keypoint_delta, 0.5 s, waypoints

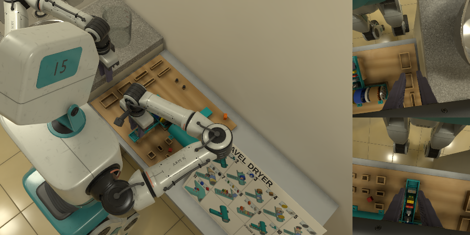R -58 1204 565, 0 100 0, -68 0 73, 34. L -185 1123 754, 0 100 0, -69 0 73, 28. Base. Camera 1279, 7 89 46, 100 -7 0

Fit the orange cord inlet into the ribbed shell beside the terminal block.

R645479540500500499523500515 L500500500 B500500500
